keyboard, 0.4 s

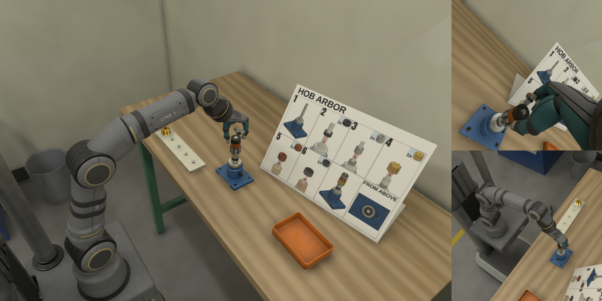R 39 619 784, 1 100 -1, 91 -1 42, 22, tips 13 15 105, 13 63 105, 5 36 63. Base. Camera 781, 1 65 76, 100 -1 0

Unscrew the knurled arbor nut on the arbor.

> x6 thumb 0 6 0 index 0 -6 0
